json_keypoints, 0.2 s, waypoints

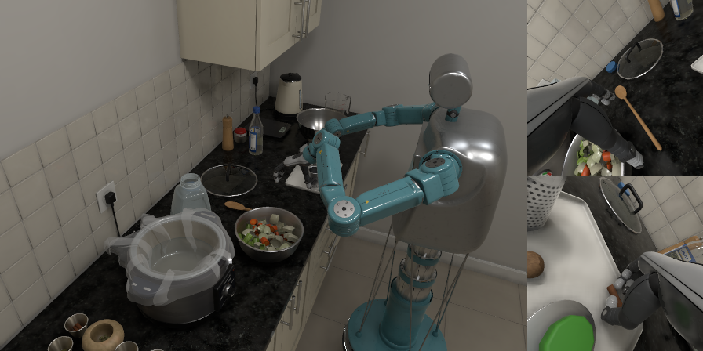R 575 -227 914, 7 -12 -99, 90 44 1, 6, tips 17 31 106, 18 62 107, 6 43 75. L 505 180 1091, 0 0 -100, -100 0 0, 96, tips 15 12 123, 21 -106 124, 4 -106 125. Base. Camera 137 1398 1947, 31 -78 -55, -92 -39 3
{"right": {"points": [566.6, -212.9, 1032.9, 563.1, -232.6, 913.8, 586.5, -221.1, 914.1], "thumb": [17.2, 31.4, 106.3], "index": [18.0, 61.5, 107.3], "middle": [6.2, 43.3, 74.7]}, "left": {"points": [505.4, 179.7, 1211.2, 447.4, 179.7, 1091.2, 563.4, 179.7, 1091.2], "thumb": [15.2, 12.0, 123.1], "index": [21.2, -105.7, 124.2], "middle": [4.1, -106.2, 125.3]}, "base": [0.0, 0.0, 0.000]}

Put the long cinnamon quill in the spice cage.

{"right": {"points": [566.9, -213.1, 1030.7, 565.9, -231.7, 911.7, 583.7, -222.7, 911.8], "thumb": [17.2, 34.4, 106.3], "index": [18.1, 55.8, 107.9], "middle": [6.1, 43.9, 74.6]}, "left": {"points": [505.8, 179.5, 1211.2, 447.8, 179.5, 1091.2, 563.8, 179.5, 1091.2]}, "base": [0.0, -0.1, 0.000]}
